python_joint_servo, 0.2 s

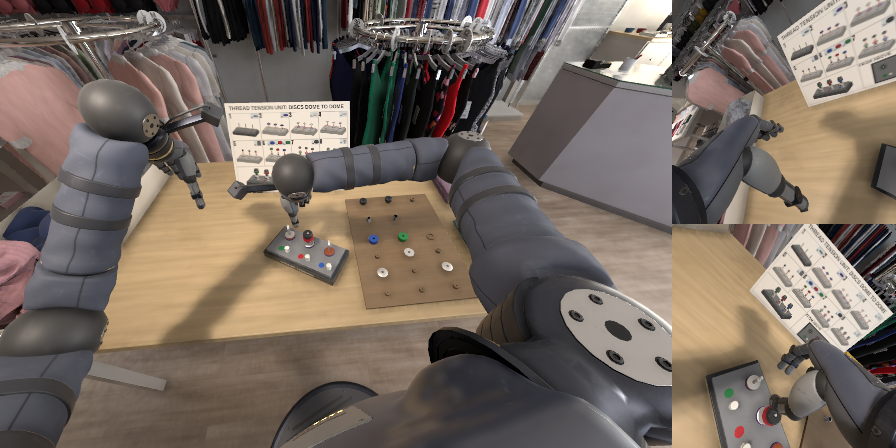R joints 86 39 -89 115 50 -90 90, 539 -135 123, -1 0 -100, 97 -25 0, 39, tips 15 20 124, 24 74 125, 6 74 126, -10 40 66, -22 40 59. L joints 67 7 -38 92 24 -111 41, 609 48 237, 0 0 -100, -100 0 0, 96, tips 15 12 123, 21 -106 124, 4 -106 125, -13 -107 122, -28 -104 102. Torso joints 656. Base. Camera 120 -37 547, 59 -32 -74, -47 -88 0
right.servo_j([1.504, 0.687, -1.550, 2.004, 0.873, -1.571, 1.563])
right.gripper.move(0.039)
right.move_thumb(0.015, 0.020, 0.124)
right.move_index(0.024, 0.074, 0.125)
right.move_middle(0.006, 0.074, 0.126)
right.move_ring(-0.010, 0.040, 0.066)
right.move_little(-0.022, 0.040, 0.059)
left.servo_j([1.161, 0.116, -0.663, 1.606, 0.422, -1.937, 0.719])
left.gripper.move(0.096)
left.move_thumb(0.015, 0.012, 0.123)
left.move_index(0.021, -0.106, 0.124)
left.move_middle(0.004, -0.106, 0.125)
left.move_ring(-0.013, -0.107, 0.122)
left.move_little(-0.028, -0.104, 0.102)
torso.move(0.656)
base.move(0.000, 0.000, 0.000)

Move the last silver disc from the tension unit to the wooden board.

right.servo_j([1.483, 0.637, -1.557, 1.966, 0.846, -1.567, 1.582])
right.move_thumb(0.015, 0.021, 0.124)
right.move_middle(0.006, 0.074, 0.125)
right.move_little(-0.021, 0.040, 0.059)
left.servo_j([1.163, 0.115, -0.662, 1.606, 0.422, -1.938, 0.719])
